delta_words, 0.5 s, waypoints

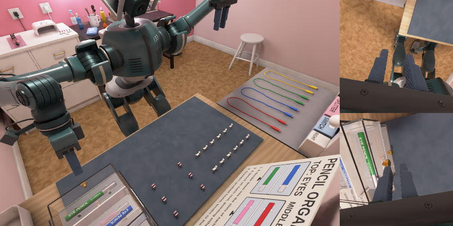R -255 410 222, 11 94 -32, -66 31 69, 14. L 191 244 742, 0 100 0, -76 0 -65, 28. Base. Camera 599, -2 70 71, 100 3 0

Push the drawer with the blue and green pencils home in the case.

R right 7 down 31 near 16 tipnear 5 ccw 1 tipright 5 open 1 L right 0 B500500500
